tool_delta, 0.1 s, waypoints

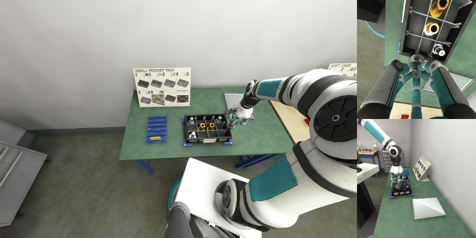R 338 613 376, 0 100 0, 60 0 80, 18, tips 0 -17 146, 16 -5 146, 10 14 146, -10 13 147, -16 -5 146. Base. Camera 799, 0 85 53, 100 0 0

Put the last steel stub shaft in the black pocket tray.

R508470508501500499485t500517490i477507485m487481486r515479484l521507486 B500500500
